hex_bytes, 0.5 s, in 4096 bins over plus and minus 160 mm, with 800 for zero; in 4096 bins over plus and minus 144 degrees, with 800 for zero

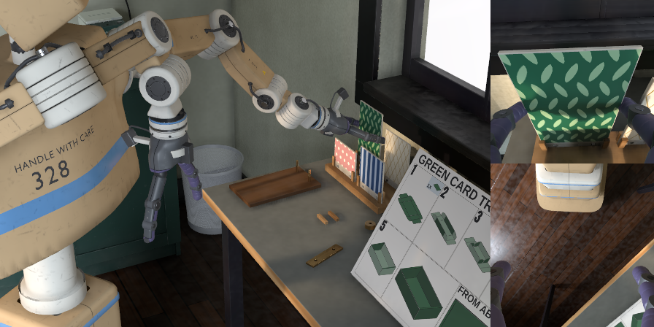R -132 702 1167, 0 100 0, 47 0 88, 126, tips 0 -74 146, 0 74 147. L 293 894 1865, 82 42 38, 42 -1 -91, 95, tips 0 57 146, 0 -55 147. Base. Camera 1015, -1 46 89, 100 2 0

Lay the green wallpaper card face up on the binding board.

8008008008008008000008008008008008008008358067DD8008008005F280078C7F78008937E5800800800
